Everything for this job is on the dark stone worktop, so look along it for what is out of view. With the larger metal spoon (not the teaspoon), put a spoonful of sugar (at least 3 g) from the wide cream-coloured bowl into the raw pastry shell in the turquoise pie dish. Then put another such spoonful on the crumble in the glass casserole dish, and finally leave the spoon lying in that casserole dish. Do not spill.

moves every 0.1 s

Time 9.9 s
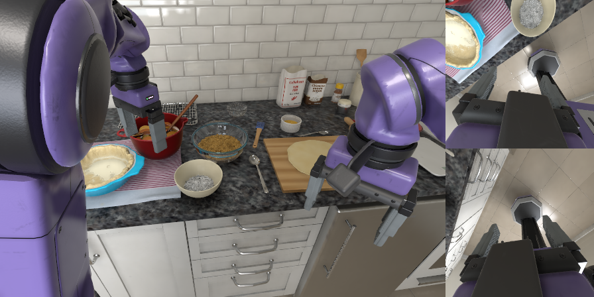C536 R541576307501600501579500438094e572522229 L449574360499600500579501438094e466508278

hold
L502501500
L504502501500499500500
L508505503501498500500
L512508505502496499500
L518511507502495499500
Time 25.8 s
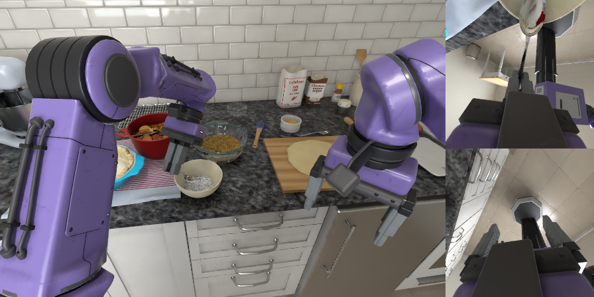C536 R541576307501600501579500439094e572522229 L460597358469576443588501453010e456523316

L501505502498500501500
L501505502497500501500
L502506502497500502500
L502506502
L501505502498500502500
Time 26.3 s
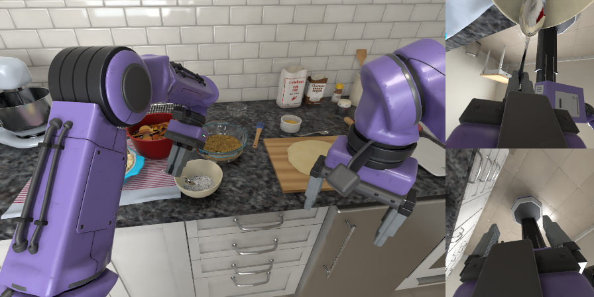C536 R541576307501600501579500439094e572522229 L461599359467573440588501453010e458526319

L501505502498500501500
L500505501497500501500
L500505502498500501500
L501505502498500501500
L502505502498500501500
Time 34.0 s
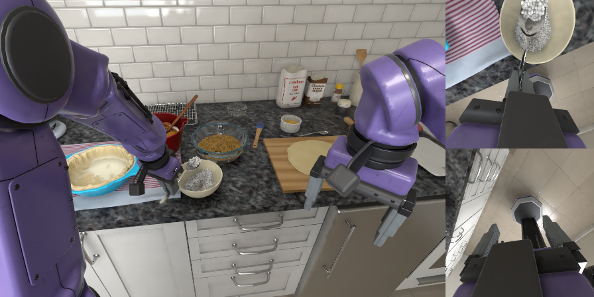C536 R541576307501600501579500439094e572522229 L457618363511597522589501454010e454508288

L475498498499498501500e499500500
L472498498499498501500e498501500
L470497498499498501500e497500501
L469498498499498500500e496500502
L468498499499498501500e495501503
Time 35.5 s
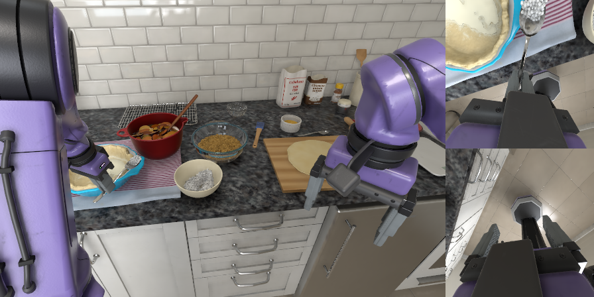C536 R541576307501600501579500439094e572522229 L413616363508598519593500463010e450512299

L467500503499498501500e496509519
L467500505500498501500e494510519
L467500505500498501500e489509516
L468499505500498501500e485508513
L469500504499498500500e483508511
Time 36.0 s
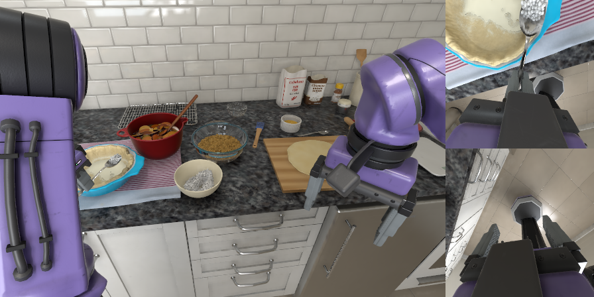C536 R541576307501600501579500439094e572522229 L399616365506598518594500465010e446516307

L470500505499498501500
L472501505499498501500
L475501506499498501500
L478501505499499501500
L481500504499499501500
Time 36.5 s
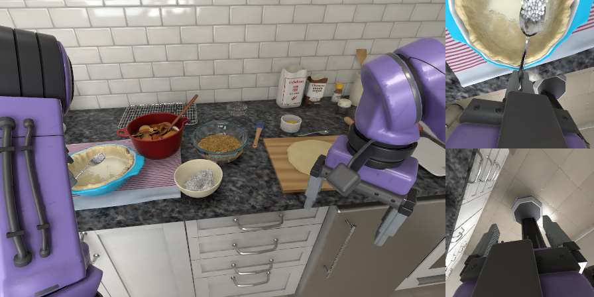C536 R541576307501600501579500439094e572522229 L385616368505599516595500468010e439520312

L485501503498499501500
L488501503
L492501503
L495500502
L497500501
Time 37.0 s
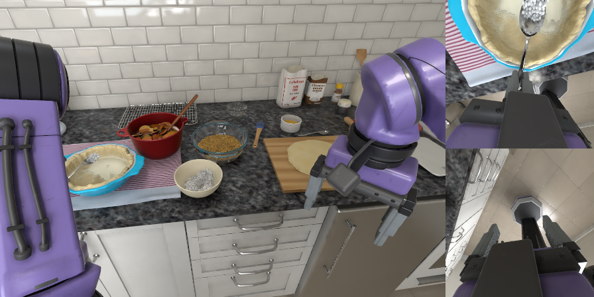C536 R541576307501600501579500439094e572522229 L380617369504599514595501469010e435523314

hold
L499500500499499500500
hold
L500499500500500500500
hold
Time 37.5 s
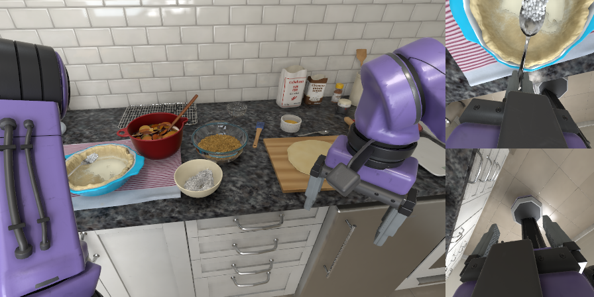C536 R541576307501600501579500439094e572522229 L379617370504599513595500470010e435523315

hold
hold
hold
L500500500499500500500
L500500499498500501500
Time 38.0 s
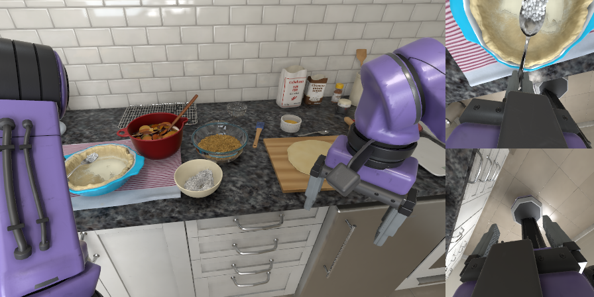C536 R541576307501600501579500439094e572522229 L379617370504599513595500469010e435523314

L500499499496500502500
L500497499494500504500
L500496500491500505500
L499496500489501507500
L499495501488501508500
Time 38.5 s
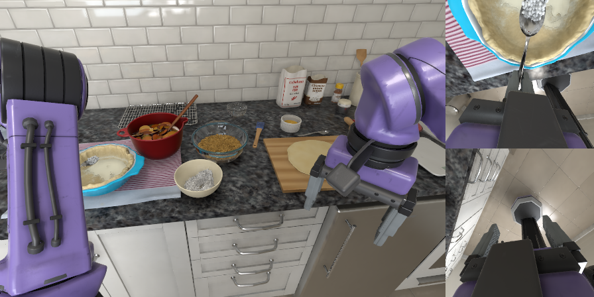C536 R541576307501600501579500439094e572522229 L379616369497600502595503469010e439526319

L500494503487501510500
L501492504487502511500
L501491505487503513500e523517517
L501490505487504513500e524518516
L501491506488505514500
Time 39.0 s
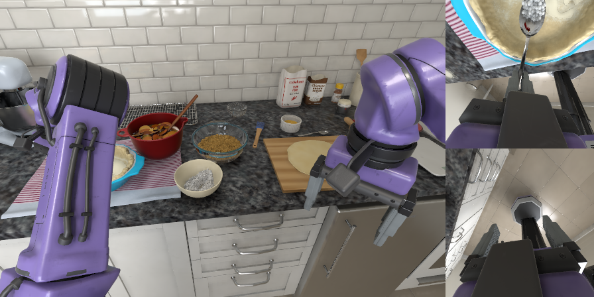C536 R541576307501600501579500439094e572522229 L379612371478596481592514463010e449533326

L500491507489506515500
L500491507490507515500
L500490507490508515500
L501490508491509515500
L501491508492510515500
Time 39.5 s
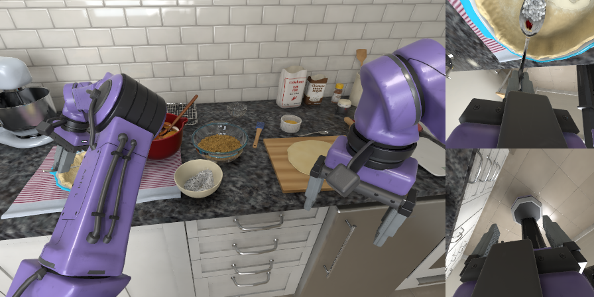C536 R541576307501600501579500439094e572522229 L379607375453583470582528450010e459541330

L501492508493511515500
L501492507494512515500
L502492507494512515500
L502492508495513515500
L501493507496513515500
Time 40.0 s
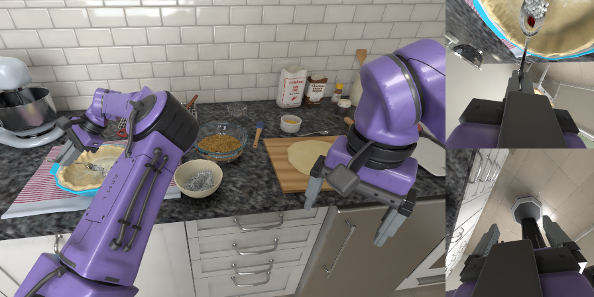C536 R541576307501600501579500439094e572522229 L380603379430566473562539432010e472548331

L501493507496514514500
L501494506497515513500
L501494506497515513500
L501495506498515513500
L502495506498515512500e525519492
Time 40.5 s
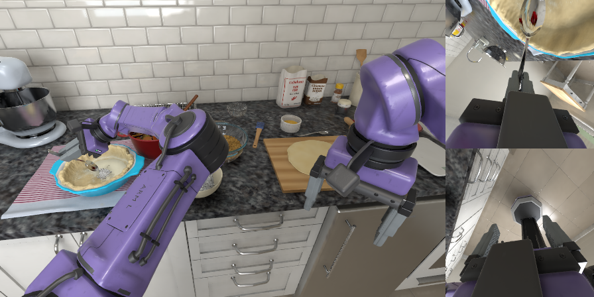C536 R541576307501600501579500439094e572522229 L380600382413547490535547419010e484554328

L502496506498515511500
L501496505498515511500
L501496504499514510500
L501496504499512509500
L501497503499509507500
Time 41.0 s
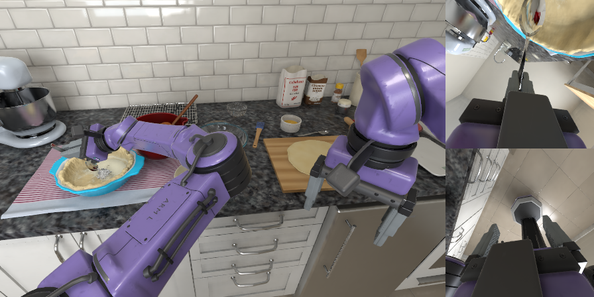C536 R541576307501600501579500439094e572522229 L381598385406532510507548413010e493562324

L501498502499507505500
L500499501
L500499501500502501500
hold
hold
hold
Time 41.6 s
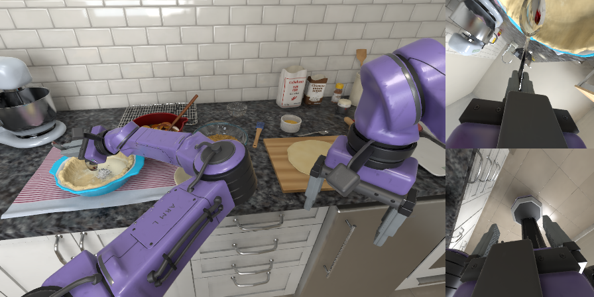C536 R541576307501600501579500439094e572522229 L381598386405528516499547412010e495565322

Le497490500
Le493480500
Le490474500
Le487472500
Le485470499
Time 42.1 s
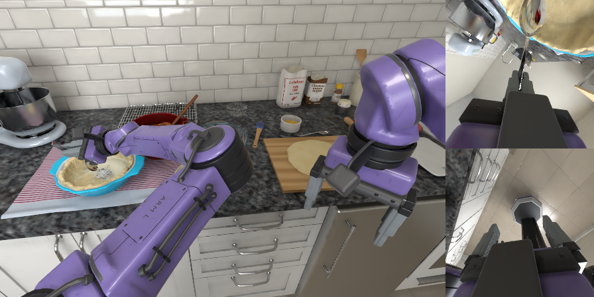C536 R541576307501600501579500439094e572522229 L381598386405528516499547412010e492557322

Le482469499
Le480469499
Le477469498
Le473469498
Le471471497
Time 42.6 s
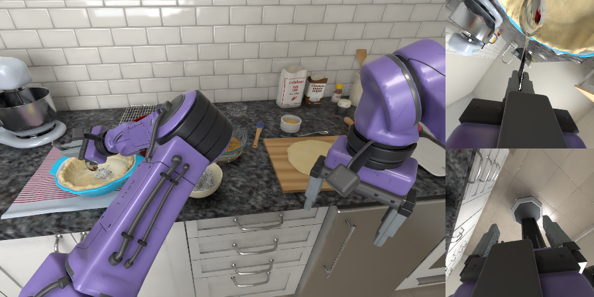C536 R541576307501600501579500439094e572522229 L381598386405528516499547412010e482542322

L500498500
L500497499
L501494498501500500500
L502490497501499499500
L505484496502498498500
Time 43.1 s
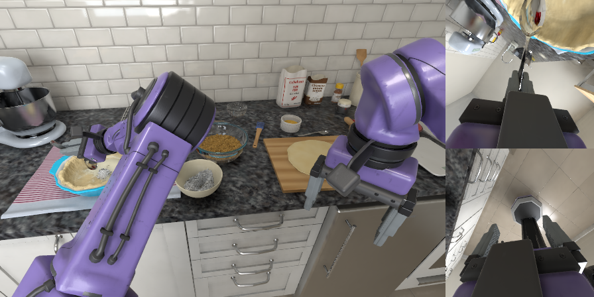C536 R541576307501600501579500439094e572522229 L381596385405528516500548412010e477536320

L509479494503497497500e497481485
L516476491503497497500e500479480
L524477488503497497500e504479475
L532480486503498496500e507479472
L538485485503498496500e509481470
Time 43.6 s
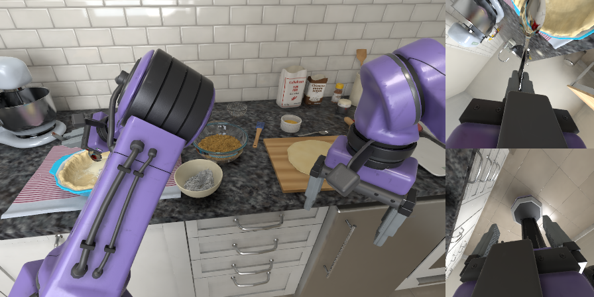C536 R541576307501600501579500439094e572522229 L390586381406532514506552415010e478527310

L541490485503498496500e511486471
L543494485503498496500e514491472
L545496488503499497500e515494474
L546498490502500497500e513495477
L546500493501500497500e505494481
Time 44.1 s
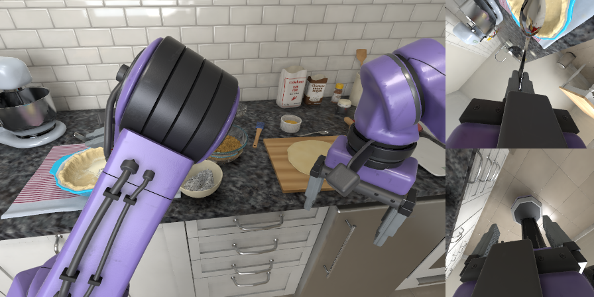C536 R541576307501600501579500439094e572522229 L410583375408537514509556417010e484522297

L545502494501500496500e501493484
L544503496502500496500e496492488
L544503496502500496500e493492491
L544504497501500497500e493494495
L544506498501501497500e494496498
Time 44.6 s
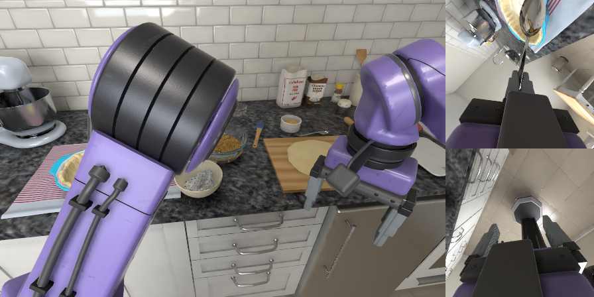C536 R541576307501600501579500439094e572522229 L431584372410541516512557419010e483519291

L543508499501501497500e497498500
L541511498502501496500e497499503
L538516499502501496500e499502506
L533520500501502497500e504506508
L524524501
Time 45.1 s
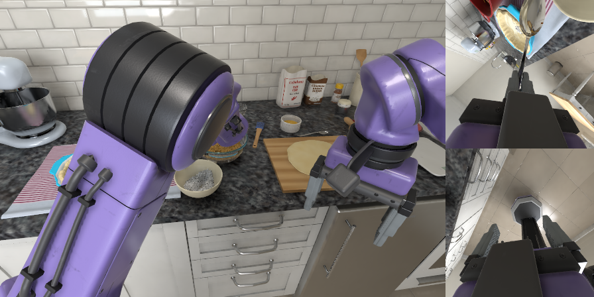C536 R541576307501600501579500439094e572522229 L449589372413545519513558420010e483519293

L515524501500501499500
L508521500e504506509
L503515499e498502508
L500509499e494499507
L499505499500500499500e493498506
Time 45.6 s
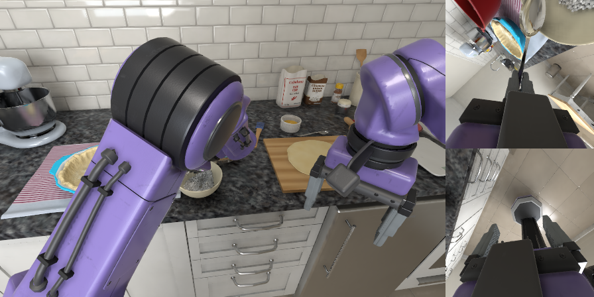C536 R541576307501600501579500439094e572522229 L453598372413546519513558420010e484522297

Le495498503
L500500500
hold
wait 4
L500501499
L500504499
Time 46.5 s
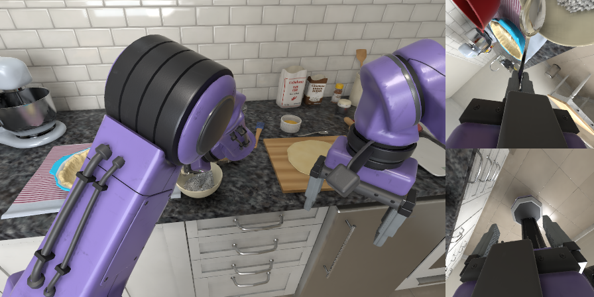C536 R541576307501600501579500439094e572522229 L453599372414547519513558420010e483521298

L500506500
L500506500
L500506500
L500506500
L500507500
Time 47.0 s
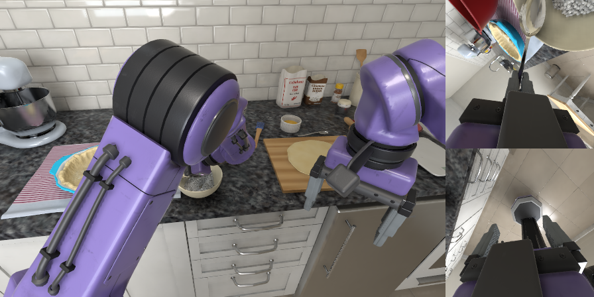C536 R541576307501600501579500439094e572522229 L453602372414547519513558420010e484523299

L500506500
L500506499
L500506499
L500506499
L501506499
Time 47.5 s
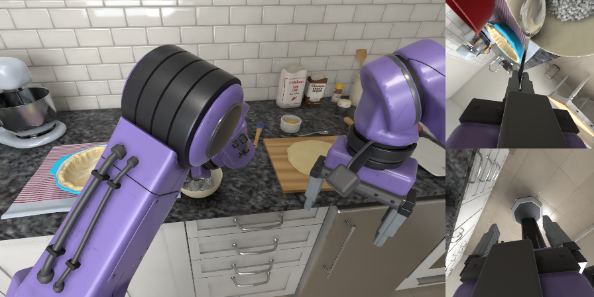C536 R541576307501600501579500439094e572522229 L453605371414547519513558420010e485524300

L502506499
L503506499
L504505499
L505504498
L505503497
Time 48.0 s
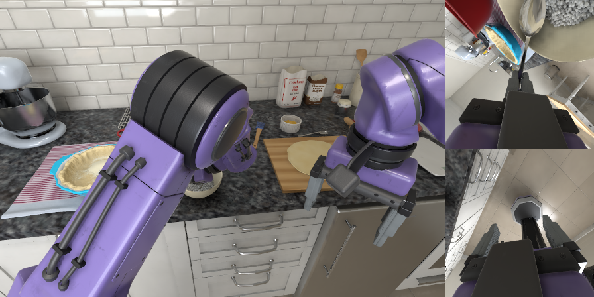C536 R541576307501600501579500439094e572522229 L455607371414547519513558420010e487525301

L506503497
L506502497
L506502498
L506501498
L506501498
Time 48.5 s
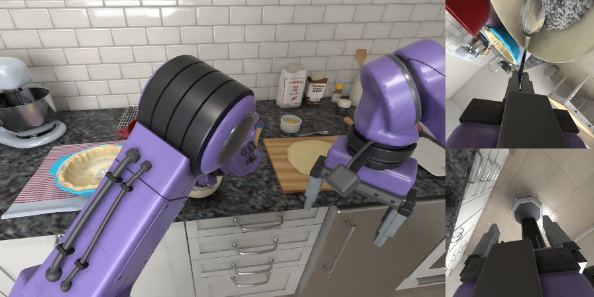C536 R541576307501600501579500439094e572522229 L457609370414547519513558420010e488526300

L506501498
L506501498
L506501498
L506501498e499500501
L506499498e498500502
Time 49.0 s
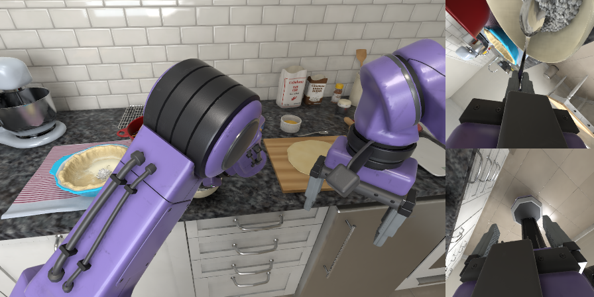C536 R541576307501600501579500439094e572522229 L460609369414547519513558420010e489527300

L505498498499500501500e497499502
L505497498e498499501
L506497498498500501500e497499502
L505495500498500501500e496499503
L503494501498500501500e494499504
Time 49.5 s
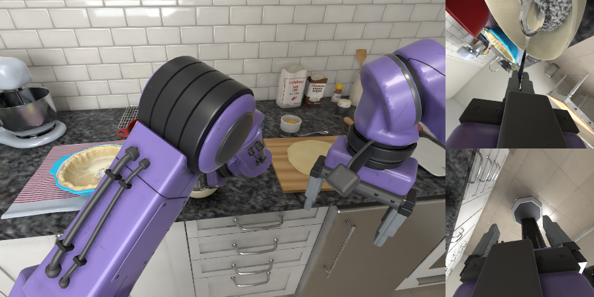C536 R541576307501600501579500439094e572522229 L463608368413546518513557418010e488526301

L502494501498500501500e495499503
L502494501497499501500
L503493501497499501500
L502493501
L501494500498499500500
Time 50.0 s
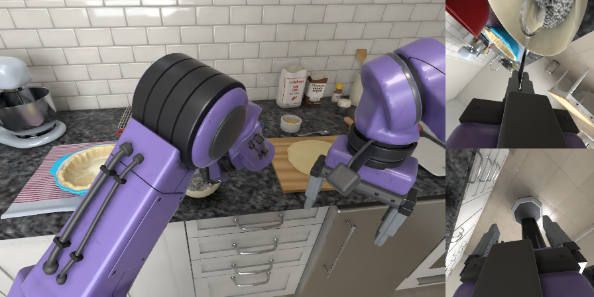C536 R541576307501600501579500439094e572522229 L464605369412545516513553416010e486526302

L500493500498499500500
L500493500498499500500
L500494500498498500500
L500494499497497499500
L500494499497496499500
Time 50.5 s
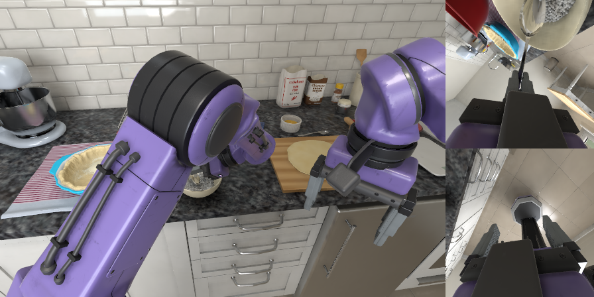C536 R541576307501600501579500439094e572522229 L464602369412546512515550415010e485525302

L499494499497496499500
L499495498496494497500
L499496495495490495500
L499498493495487493500
L499499493494485492500
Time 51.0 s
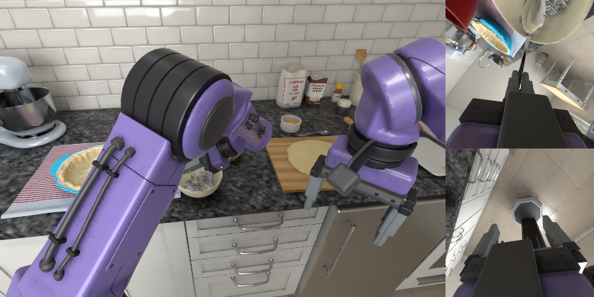C536 R541576307501600501579500439094e572522229 L463600367415552497529543414010e483525304

L500500492494484491500
L500500492494484491500
L500500492495484491500
L500500493495484491500
L500500493494483491500
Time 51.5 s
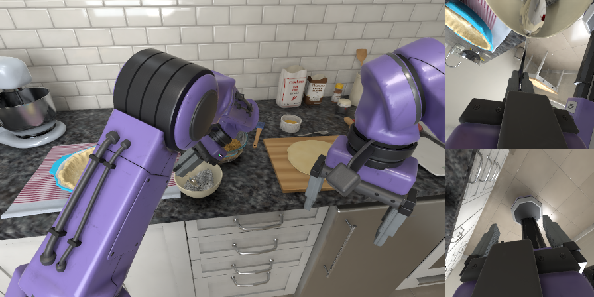C536 R541576307501600501579500439094e572522229 L463600363427562472555529422010e479526310

L500500493494483491500
L500500494494483491500
L500501494494484491500
L500503494494484491500
L500505495495484492500
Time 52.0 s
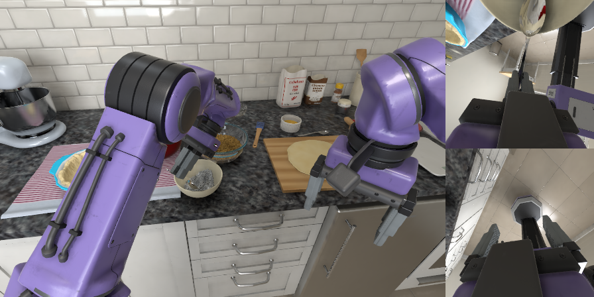C536 R541576307501600501579500439094e572522229 L463601360448567448577512438010e473528315

L500505496495486493500
L500504496496488494500
L500502497497491495500
L501501498
L501500499499498499500
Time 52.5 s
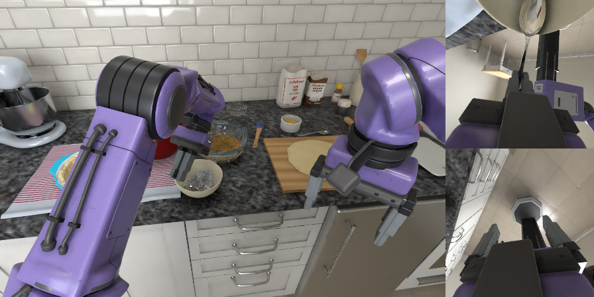C536 R541576307501600501579500439094e572522229 L463603358464568436588501452010e469530319

hold
hold
hold
hold
hold
L500500499
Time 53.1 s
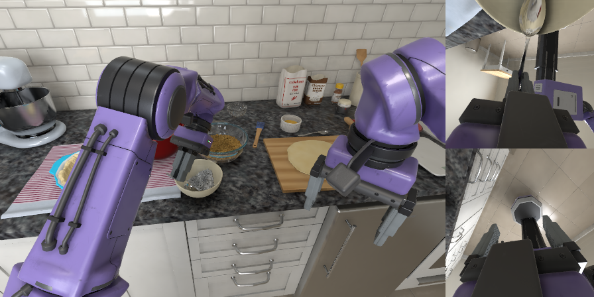C536 R541576307501600501579500439094e572522229 L463603358465568435588501452010e469530319

L500502499
L500503499501500499500
L500505500
L500506500502500499500
L500506500502500499500
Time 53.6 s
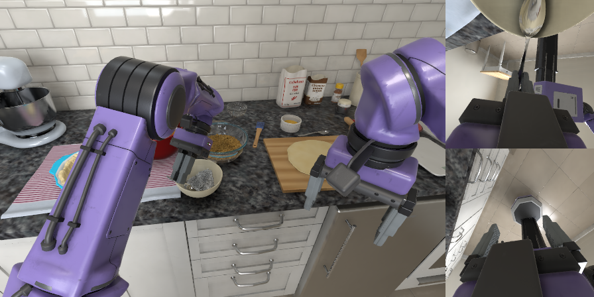C536 R541576307501600501579500439094e572522229 L463605358465569436588501453010e469530319

L500507499503500498500
L500507500504500498500
L500507500505500498500
L500507501505500498500
L501507501506500497500
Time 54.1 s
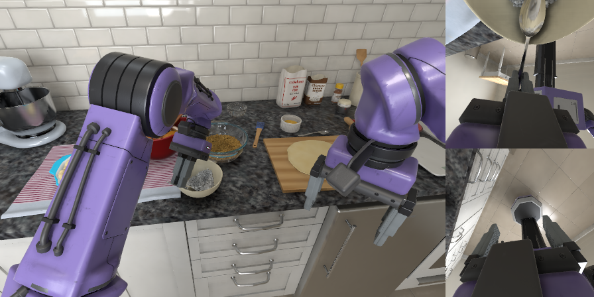C536 R541576307501600501579500439094e572522229 L463608358468574441588501453010e468529318

L501507502506500497500e493494497
L501507502506500497500
L502508502505500497500
L502507502506500497500
L503506503506500497500
